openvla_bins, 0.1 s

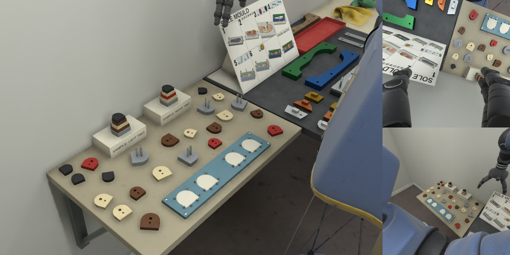R 145 -410 1514, -1 78 63, -48 54 -69, 152, tips 0 -92 177, 15 90 178, -15 90 178. Base. Camera 967, 1 -78 -63

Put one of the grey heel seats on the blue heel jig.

128 128 127 128 128 128 255 128 128 128 128 128 128 128 128 128 124 151 123
